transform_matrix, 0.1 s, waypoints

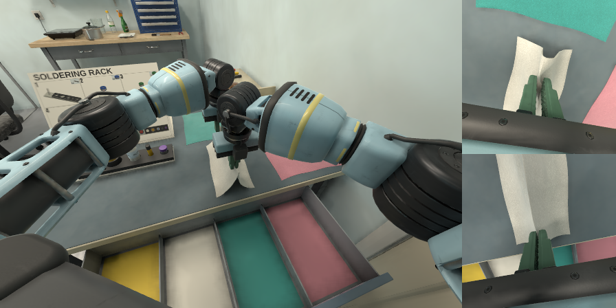R 548 121 892, 11 8 -99, 57 -82 0, 2. L 684 211 891, 3 2 -100, 56 -83 0, 9. Base. Head 17 43. Camera 211 25 1262, 70 22 -68, 30 -95 0
right matrix: 0.818 0.566 0.108 0.548 0.560 -0.825 0.080 0.121 0.135 -0.005 -0.991 0.892; gripper: 0.002
left matrix: 0.825 0.564 0.033 0.684 0.564 -0.826 0.021 0.211 0.039 0.001 -0.999 0.891; gripper: 0.009
base: 0.000 0.000 0.000
head: 0.301 0.751

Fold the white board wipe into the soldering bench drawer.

right matrix: 0.814 0.568 0.118 0.548 0.562 -0.823 0.084 0.121 0.144 -0.002 -0.990 0.909; gripper: 0.000
left matrix: 0.835 0.550 0.003 0.684 0.550 -0.835 0.000 0.211 0.003 0.002 -1.000 0.908; gripper: 0.005
head: 0.293 0.753
